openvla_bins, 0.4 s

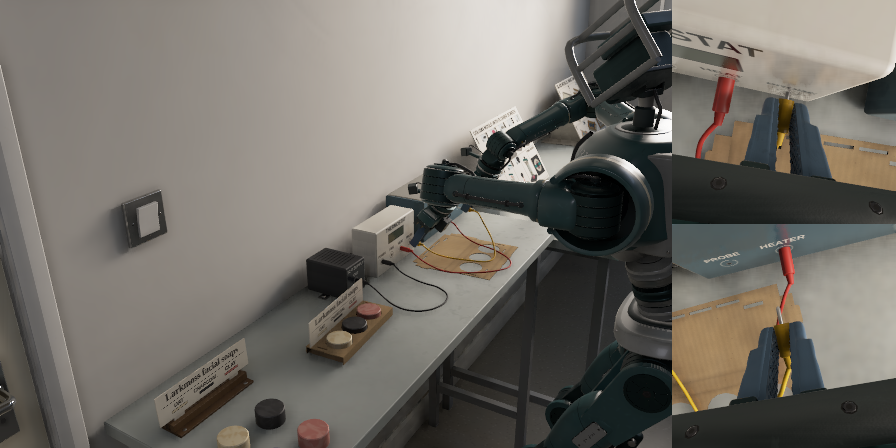R 371 -50 1835, -32 76 57, 57 -33 76, 11. L 218 45 1759, -39 70 60, 56 -33 76, 11. Base. Camera 1604, -4 -93 -37

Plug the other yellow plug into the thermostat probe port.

128 128 128 128 128 128 0 126 128 130 128 128 128 0 128 128 128
